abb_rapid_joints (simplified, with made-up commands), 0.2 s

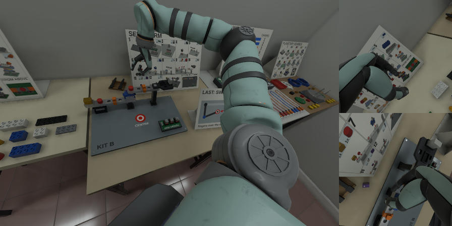R joints 107 79 -86 87 -97 102 -46, 580 -292 966, 41 55 -72, -58 -45 -68, 8, tips 13 25 104, 13 53 105, 6 37 63. L joints 101 57 -55 69 111 -86 31, 688 191 1056, 3 0 -100, -88 48 -3, 18, tips 13 -18 104, 13 -61 105, 5 -37 62. Torso joints 156. Base. Head -44 41. Camera 180 -59 1262, 37 -52 -77, -67 -72 17
T_ROB_R: MoveAbsJ [107.4,79.0,-86.4,87.5,-96.8,102.2,-46.4], v10, fine, tool0;
T_ROB_R: g_MoveTo 7.7;
T_ROB_R: Set_thumb [13.0,25.0,104.2];
T_ROB_R: Set_index [13.2,53.4,104.9];
T_ROB_R: Set_middle [5.6,37.0,62.8];
T_ROB_L: MoveAbsJ [100.9,56.9,-55.0,69.1,110.6,-86.5,31.5], v10, fine, tool0;
T_ROB_L: g_MoveTo 17.9;
T_ROB_L: Set_thumb [13.1,-18.2,104.1];
T_ROB_L: Set_index [12.8,-60.8,105.2];
T_ROB_L: Set_middle [5.5,-36.5,61.8];
Set_torso [156.2];
Set_base [0.0,0.0,0.0];
Set_head [-43.7,41.2];

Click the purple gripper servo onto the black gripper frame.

T_ROB_R: MoveAbsJ [105.1,77.5,-83.9,84.2,-92.9,101.0,-33.1], v80, fine, tool0;
T_ROB_R: Set_thumb [13.1,24.7,104.2];
T_ROB_R: Set_index [13.2,53.6,104.9];
T_ROB_R: Set_middle [5.6,37.0,62.9];
T_ROB_L: g_MoveTo 17.8;
T_ROB_L: Set_thumb [13.3,-18.7,104.1];
T_ROB_L: Set_index [12.7,-59.9,105.2];
T_ROB_L: Set_middle [5.5,-36.5,61.2];
Set_base [0.0,0.1,0.0];
